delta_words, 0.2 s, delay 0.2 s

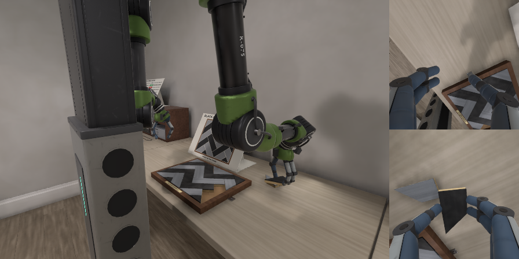R 359 369 709, 1 100 -3, 31 -3 -95, 43, tips 0 -30 145, 12 30 147, -12 30 147. L -190 265 1036, -3 100 -1, 100 3 7, 52, tips 0 35 145, 12 -34 146, -12 -34 146. Base. Camera 1235, 0 21 98, 100 1 0

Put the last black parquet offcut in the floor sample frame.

R left 71 down 1 near 1 ccw 18 close 15t500508498i500492499m500494498 L right 0 open 1t500499500i500500500m500500500 B500500500
